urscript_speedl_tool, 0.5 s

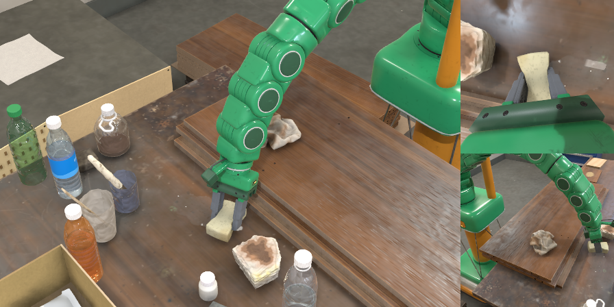R -26 1119 996, -16 94 -30, -88 0 47, 41. Camera 1138, -1 68 73, 100 2 0

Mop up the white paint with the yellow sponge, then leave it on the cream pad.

speedl(in_tool([0.000, 0.000, 0.000, 0.00, 0.00, 0.00]), a=5)
rq_move(150)
